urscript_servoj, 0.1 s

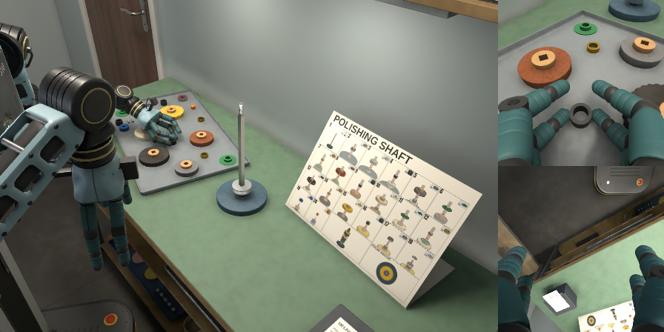R joints 49 81 -22 127 -77 115 135, 339 -332 353, 0 0 -100, 0 100 0, 112, tips 19 -66 131, 19 66 131, -19 66 131, -19 -66 131. L joints -18 30 25 83 97 -59 5, 436 411 33, 70 -51 -50, -58 -81 0, 22, tips 19 19 131, 19 -20 131, -19 -20 131, -19 20 131. Torso joints 743. Base. Camera 453 -816 812, 16 78 -60, 98 -20 0
servoj([0.8550, 1.4219, -0.3783, 2.2204, -1.3455, 2.0116, 2.3598]) # right
rq_move(0) # right
set_thumb([0.019, -0.066, 0.131]) # right
set_index([0.019, 0.066, 0.131]) # right
set_middle([-0.019, 0.066, 0.131]) # right
set_ring([-0.019, -0.066, 0.131]) # right
servoj([-0.3217, 0.5211, 0.4297, 1.4499, 1.6848, -1.0384, 0.0827]) # left
rq_move(204) # left
set_thumb([0.019, 0.019, 0.131]) # left
set_index([0.019, -0.020, 0.131]) # left
set_middle([-0.019, -0.020, 0.131]) # left
set_ring([-0.019, 0.020, 0.131]) # left
set_torso([0.743])
set_base([0.000, 0.000, 0.0000])

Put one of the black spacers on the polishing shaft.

rq_move(212) # left
set_thumb([0.019, 0.018, 0.131]) # left
set_index([0.019, -0.019, 0.131]) # left
set_middle([-0.019, -0.018, 0.131]) # left
set_ring([-0.019, 0.018, 0.131]) # left
set_base([0.000, 0.000, -0.0001])
